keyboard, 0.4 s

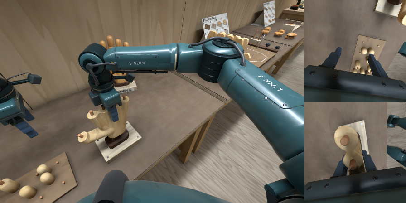R -144 365 319, 0 100 -1, 63 -1 -77, 38. L -393 354 263, 0 100 0, 63 0 -77, 72. Base. Camera 554, 0 69 73, 100 0 0

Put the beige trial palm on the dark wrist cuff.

R> a2 f13 s1 x38
